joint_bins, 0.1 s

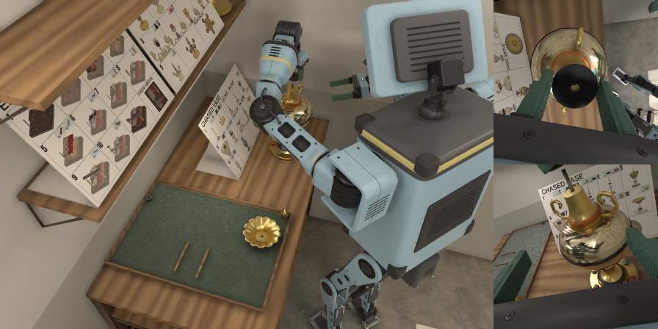R joints 33 36 -24 123 67 -50 -1, 462 -95 324, 53 81 -25, 79 -58 -20, 110. L joints 96 11 -62 66 82 -98 -16, 557 30 388, 11 -27 -96, -93 -37 0, 50. Torso joints 518. Base. Camera -439 818 1274, 58 -34 -74, -51 -86 -1

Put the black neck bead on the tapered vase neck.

128 128 128 128 128 128 128 254 128 128 128 128 128 128 128 92 128 128 128 128
